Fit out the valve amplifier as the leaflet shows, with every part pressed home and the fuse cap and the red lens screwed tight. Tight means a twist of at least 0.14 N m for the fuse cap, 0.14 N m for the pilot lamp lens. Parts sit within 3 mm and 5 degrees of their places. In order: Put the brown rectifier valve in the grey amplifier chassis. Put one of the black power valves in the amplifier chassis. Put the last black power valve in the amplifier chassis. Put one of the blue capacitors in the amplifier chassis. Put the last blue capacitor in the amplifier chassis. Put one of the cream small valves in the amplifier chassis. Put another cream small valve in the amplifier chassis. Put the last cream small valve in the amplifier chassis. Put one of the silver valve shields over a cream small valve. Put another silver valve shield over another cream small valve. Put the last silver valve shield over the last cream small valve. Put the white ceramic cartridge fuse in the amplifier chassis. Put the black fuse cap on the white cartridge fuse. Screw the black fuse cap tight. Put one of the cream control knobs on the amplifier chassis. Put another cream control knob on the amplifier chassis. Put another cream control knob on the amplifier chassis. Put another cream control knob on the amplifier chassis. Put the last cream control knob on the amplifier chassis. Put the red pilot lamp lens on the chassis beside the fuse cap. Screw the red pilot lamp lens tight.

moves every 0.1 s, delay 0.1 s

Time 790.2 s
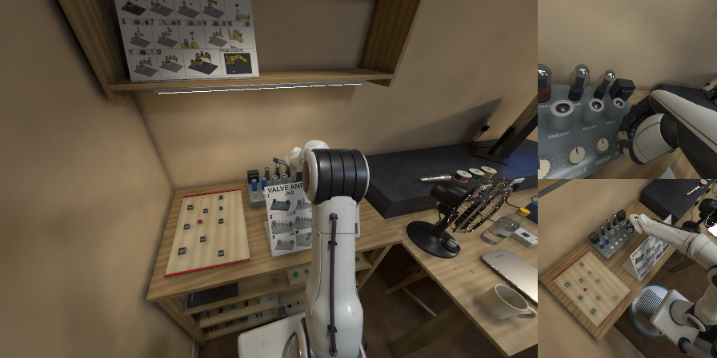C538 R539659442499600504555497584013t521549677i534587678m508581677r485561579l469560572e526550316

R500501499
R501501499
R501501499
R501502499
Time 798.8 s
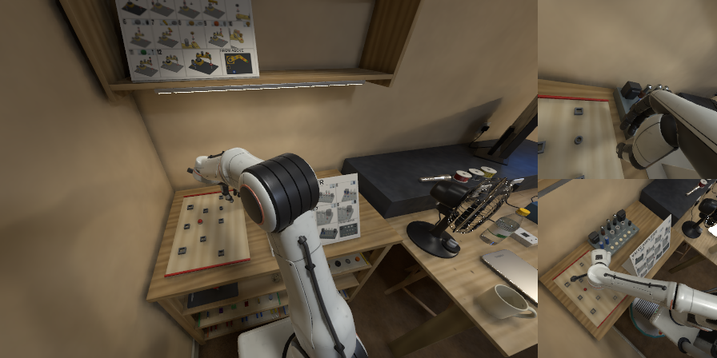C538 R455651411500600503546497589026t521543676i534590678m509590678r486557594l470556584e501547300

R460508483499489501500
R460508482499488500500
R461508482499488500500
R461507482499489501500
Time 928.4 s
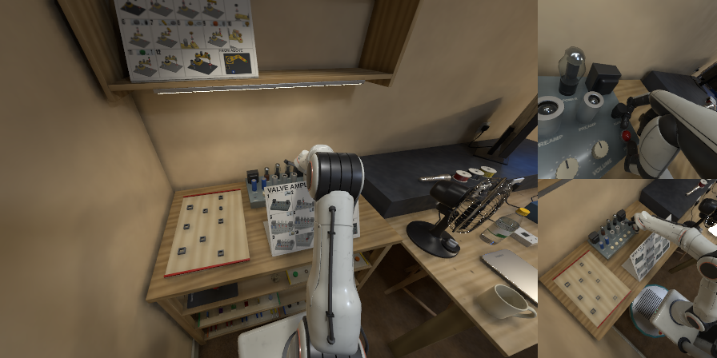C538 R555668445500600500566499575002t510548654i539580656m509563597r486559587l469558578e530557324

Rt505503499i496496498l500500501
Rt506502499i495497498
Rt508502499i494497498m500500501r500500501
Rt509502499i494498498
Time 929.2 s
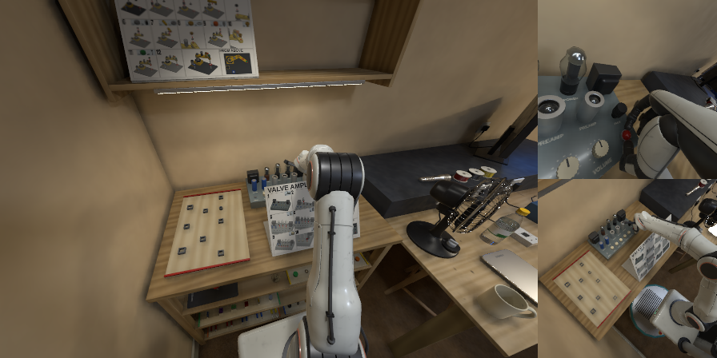C538 R555668445501600500566499575008t518544654i529584657m509563598r486559588l469558579e530557324

Rt505498500i498502500
Rt503495500i500505500
hold
R499498500t496497500i504503500
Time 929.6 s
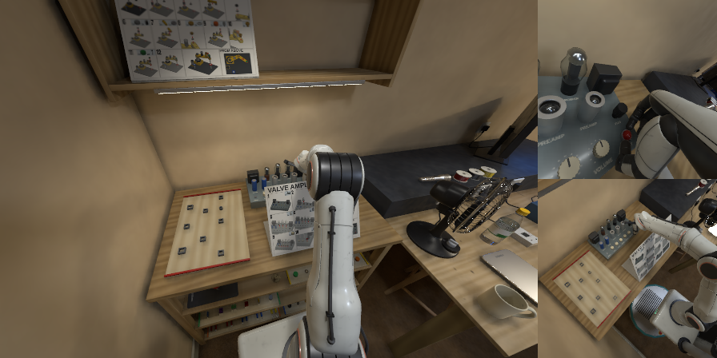C538 R555668445500600501566499575012t524541654i526586657m509563598r486559588l469558579e530557325

R500498499t490501500i509499500
Rt486504500i513496500
Rt488506500i512494500
Rt494506500i505494500
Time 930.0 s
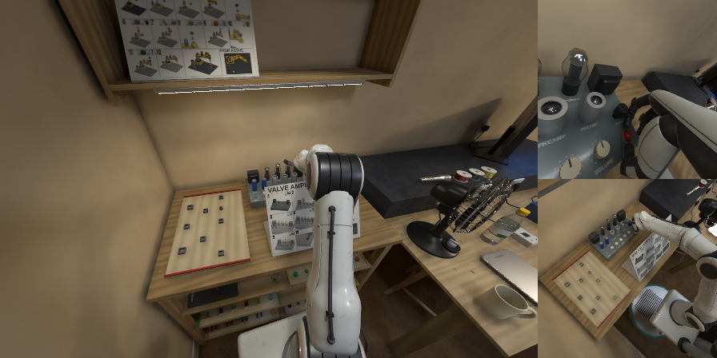C538 R555668445501600500566499575012t512541654i538586657m509563598r486559588l469558579e530557324

Rt501507500i499493499
Rt505508499i495491498
Rt506506499
Ri496496498
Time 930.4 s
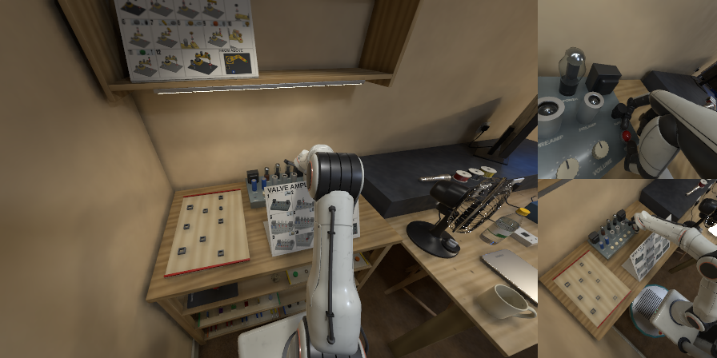C538 R555668445500600500567500575002t510548654i539580657m509563598r486559588l469558579e530557325

Rt506503499
Rt507502498i495497497
R498499499t509502498i495498497
Rt510502498i494498498
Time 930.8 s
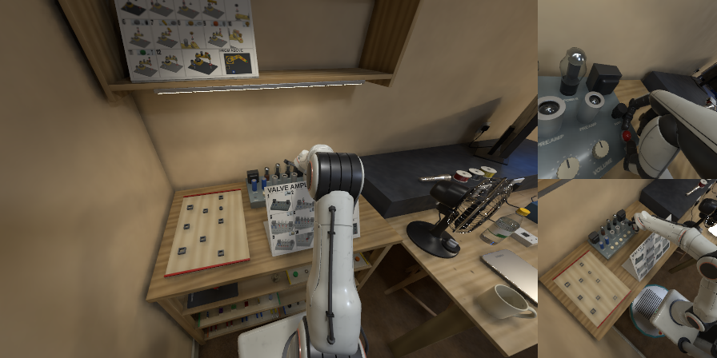C538 R555668445501600500566499575004t512547654i535581657m509563598r486559588l469558579e530557325

Rt511503498i494497498
Rt510503498i494496498
Rt509504498
Rt505499500i497501500
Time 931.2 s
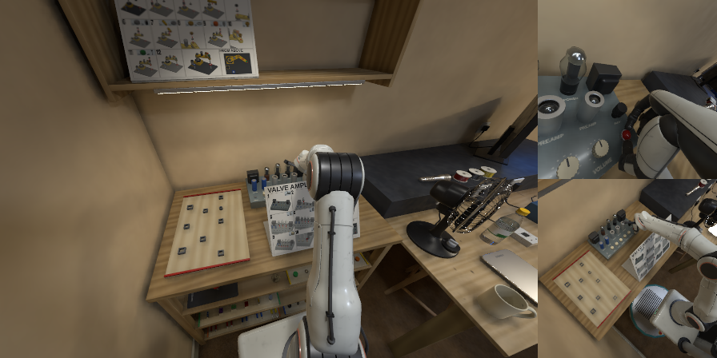C538 R555668445500600500566499575009t520544654i527584657m509563598r486559588l469558579e530557324

Rt503497500i499503500
Rt502495500i500505500
Rt499496500i503504500
Rt493499500i508501500
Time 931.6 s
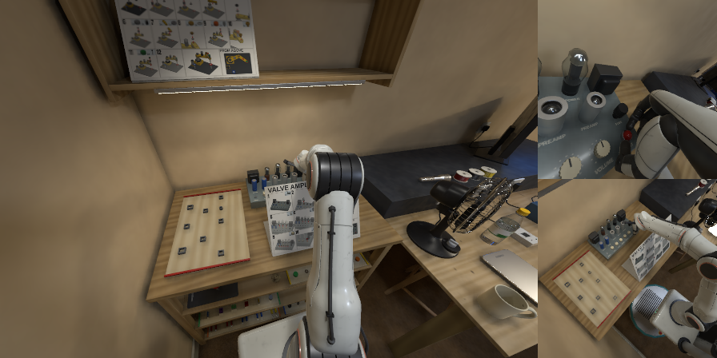C538 R555668445500600500566499575013t524541654i525587657m509563598r486559588l469558579e530557324

Rt487503500i512497500
Rt486506500i512494500
Rt491506500i507494499
Rt498507500i501494499
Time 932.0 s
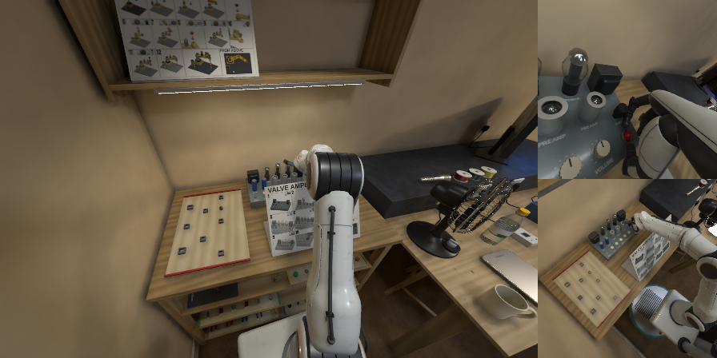C538 R555668445501600500566499575012t511542654i538586657m509563598r486559588l469558579e530557324

Rt504508499i497492498
Rt506508499i495491498
Rt505504499i496494498
Rt506502499
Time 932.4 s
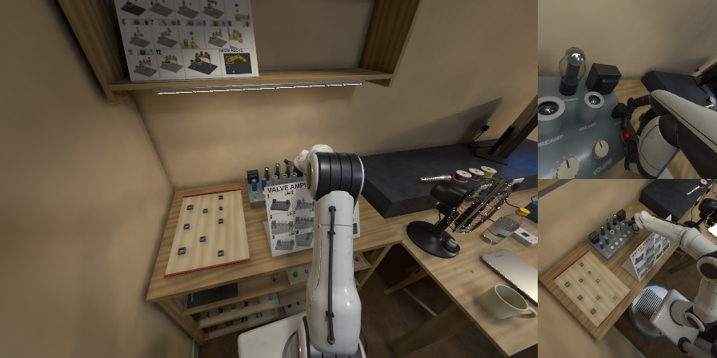C538 R555668445500600500567500575001t510549654i538580657m509563598r486559588l469558579e530557324

Rt507502499i496497498
Rt509501499i495498498
Rt510501498i494498497
Rt511502498i494497497
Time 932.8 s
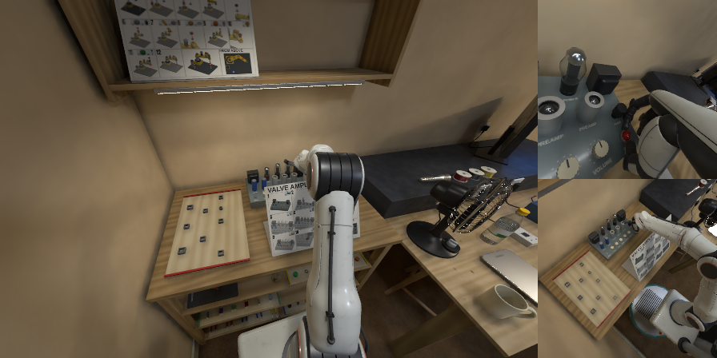C538 R555668445501600500566499575004t512547655i536581657m509563598r486559588l469558579e530557324

Rt510503498i494496498
Rt509504498i495496498
Rt508505498
Rt505503499i499497498
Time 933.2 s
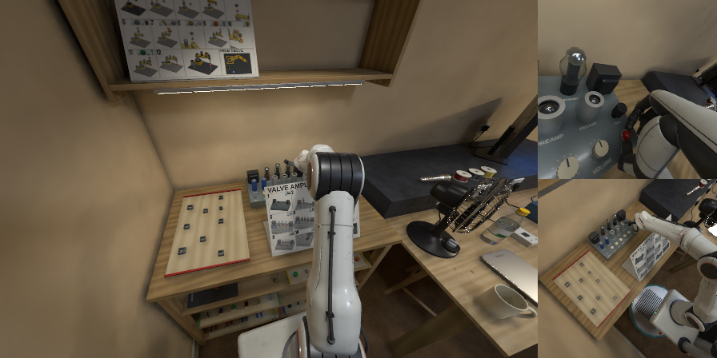C538 R555668445500600500566499575009t521544654i527584657m509563598r486559588l469558579e530557324

Rt503499499i500502499
Rt502495500i500505500
hold
hold
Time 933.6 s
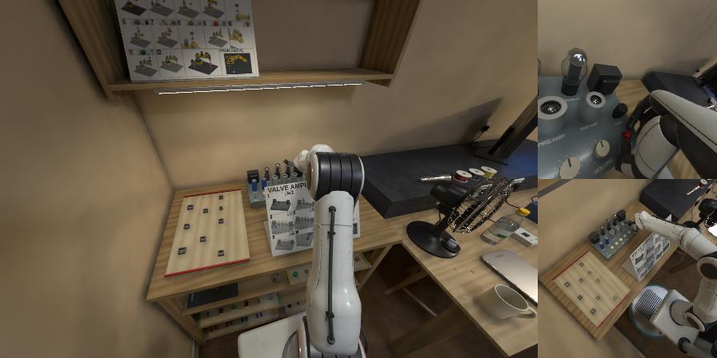C538 R555668445500600500566499575014t524541654i526588657m509563598r486559588l469558579e530557324

hold
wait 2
Rt500501500i499502499m500499503r500499501l500500501
Rt500502500i499503499m500499507r500498505l501498504
Rl500499503
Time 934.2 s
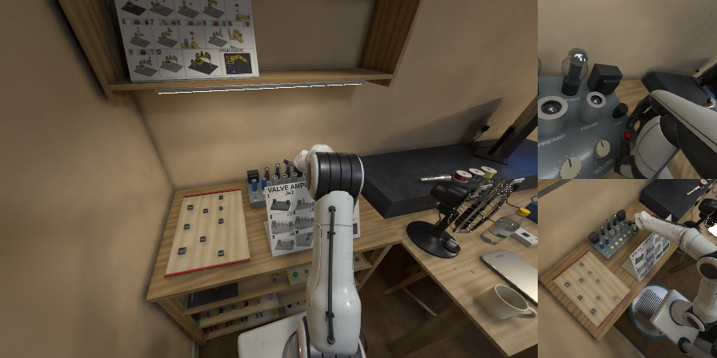C538 R555668445501600500566499575017t525538654i526590657m509563599r486559589l469558579e530557324

Rt499500500i499504500
Rl500499502
R500500499l501498503
Rl501499501
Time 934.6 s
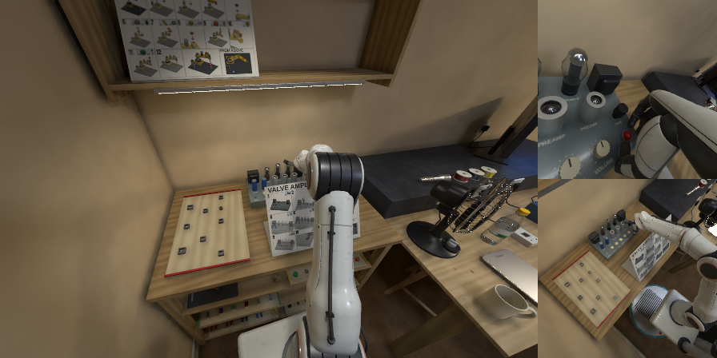C538 R555668445501600500566499575018t524539654i524594656m509562605r486557593l469556583e530557324

Rl500500501
hold
R500500499
hold
R500500499
R500500499
